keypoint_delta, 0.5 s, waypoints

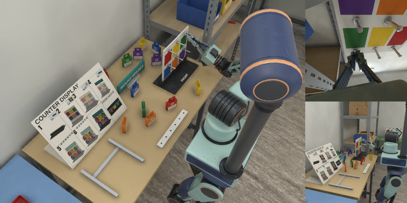R 208 968 1203, -79 -48 39, -55 26 -79, 6. Base. Camera 2018, 0 79 62, 100 0 0

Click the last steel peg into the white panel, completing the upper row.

R488502494508502511514492521 B500500500
